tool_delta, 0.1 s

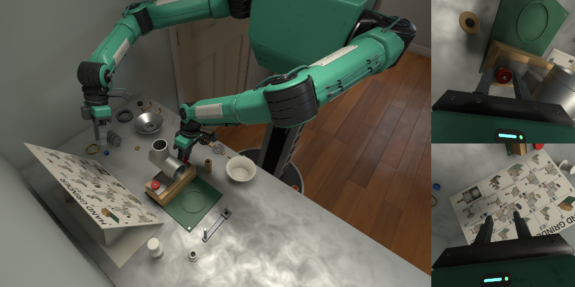R -367 620 520, -8 89 -45, 63 -30 -71, 41. L -110 764 544, -22 94 -27, -43 -34 -84, 41. Base. Camera 864, 1 77 63, 100 -2 0

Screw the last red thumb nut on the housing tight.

R500500500 L500501500500500500499
